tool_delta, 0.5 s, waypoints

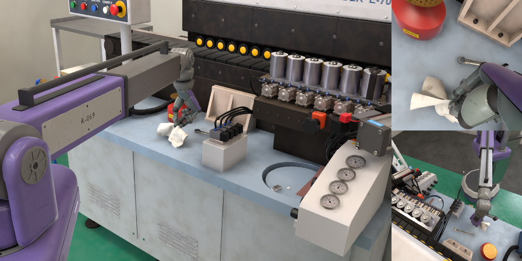R -53 573 1312, -43 86 -26, 73 50 46, 0, tips 16 45 119, 23 57 122, 6 54 121, -8 29 64, -17 31 56. Camera 669, 1 41 91, 100 -2 0

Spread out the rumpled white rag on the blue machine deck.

R512473498522520527500t501511495i499492498m500495497r500500499l501500501
